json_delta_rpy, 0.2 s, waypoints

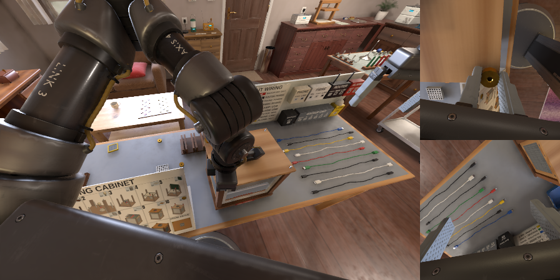R 520 -361 1232, 0 0 -100, 0 100 0, 110. L 307 16 1037, 0 0 -100, -97 -23 0, 24. Base. Head 12 50. Camera 125 15 1454, 63 13 -77, 21 -98 0

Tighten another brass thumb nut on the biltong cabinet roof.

{"right": {"position": {"x": 0.1, "y": 0.3, "z": 0.0}}, "left": {"position": {"x": 0.4, "y": -0.1, "z": 0.9}, "rotation": {"roll": 0.0, "pitch": 0.0, "yaw": -27.5}, "grip": 0.12}, "base": {"forward": -0.1, "left": 0.0, "turn_left": 0.0}}
